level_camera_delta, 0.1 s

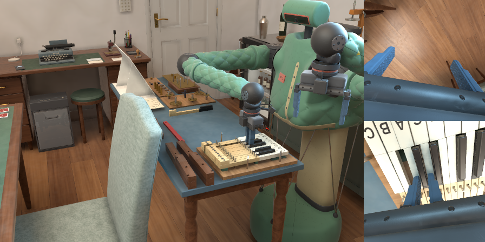R 267 678 1363, 0 100 0, 35 0 -94, 15. L 368 392 935, 0 100 0, 87 0 -49, 110. Camera 1557, -1 39 92, 100 2 0

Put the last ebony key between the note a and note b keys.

R500496500500500500509 L500500500
